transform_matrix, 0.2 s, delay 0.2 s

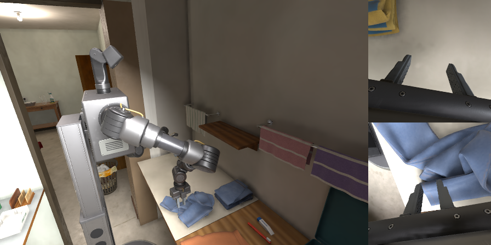R 339 -176 82, 1 2 -100, 100 7 1, 28. L 503 289 152, 36 -9 -93, -24 -97 0, 71. Base. Camera 22 -957 874, 40 86 -33, 90 -44 -5
right matrix: -0.067 0.998 0.008 0.339 0.997 0.067 0.024 -0.176 0.024 0.010 -1.000 0.082; gripper: 0.028
left matrix: 0.901 -0.239 0.361 0.503 -0.222 -0.971 -0.089 0.289 0.372 0.000 -0.928 0.152; gripper: 0.071
base: 0.000 0.000 0.000

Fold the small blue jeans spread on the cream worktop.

right matrix: -0.071 0.997 0.000 0.331 0.997 0.071 0.001 -0.170 0.001 0.000 -1.000 0.078
left matrix: 0.901 -0.239 0.362 0.503 -0.221 -0.971 -0.090 0.289 0.373 0.001 -0.928 0.152
